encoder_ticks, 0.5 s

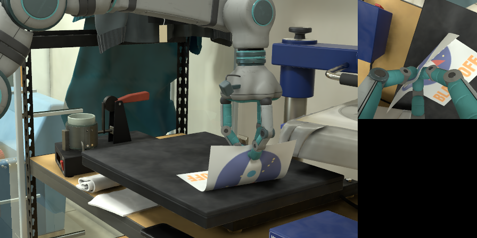R joints -40 15 8 77 -6 81 -84, 521 290 85, 6 -9 -99, -56 82 -10, 0, tips 0 -10 175, 6 5 174, -7 5 174. Camera 533 -871 408, -14 97 -22, 99 14 2
1596,2215,2134,2928,1979,2972,1097,0,0,-10,175,6,5,174,-7,5,174

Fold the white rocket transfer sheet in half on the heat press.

1447,2226,2154,2947,1756,3020,1279,15,0,10,161,-18,-11,152,17,-11,152
